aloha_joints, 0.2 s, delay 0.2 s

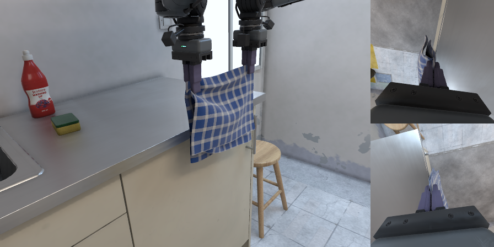R joints -24 19 -24 117 -63 -84 5, 181 -131 1030, 1 0 -100, -100 4 -1, 7. L joints -27 18 -23 118 -45 -84 -19, 191 135 1030, 1 0 -100, 100 -4 1, 7. Torso joints 755. Base. Camera -252 632 1203, 64 -66 -38, -74 -67 -7
[-0.471, 0.314, -0.396, 2.067, -0.794, -1.468, -0.323, 0.07, -0.413, 0.329, -0.421, 2.047, -1.105, -1.465, 0.095, 0.07, 0.755, 0.000, 0.000, 0.000]

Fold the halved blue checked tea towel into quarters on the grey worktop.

[-0.288, 0.039, -0.192, 1.782, -0.862, -1.580, -0.553, 0.06, -0.267, 0.011, -0.124, 1.755, -1.212, -1.578, -0.192, 0.06, 0.755, 0.000, 0.000, 0.000]
